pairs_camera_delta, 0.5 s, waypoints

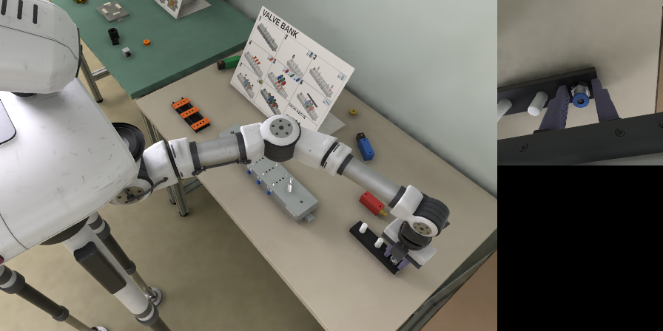R 381 241 945, 1 60 80, 62 63 -48, 32. Base. Camera 937, 0 -60 -80

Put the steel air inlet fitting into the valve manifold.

position x=+0 y=-4 z=-6 grip=-32 | base forward=+0 left=+0 turn_left=+0.0
